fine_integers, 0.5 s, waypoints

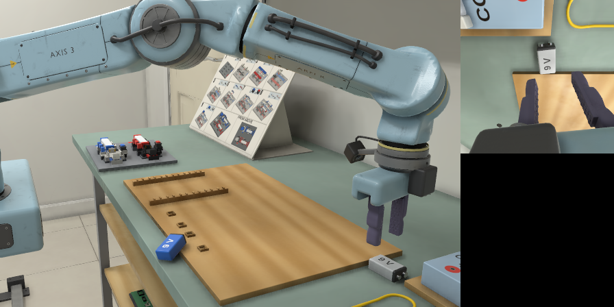R 617 -445 65, 0 0 -100, -98 -22 0, 41. Base. Camera 154 -877 333, 42 87 -27, 90 -44 0
61656,-44514,6457,-24491,19629,62,4081,0,0,0

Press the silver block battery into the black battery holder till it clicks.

62059,-45642,4972,-24159,20017,3,4081,1,4,-1
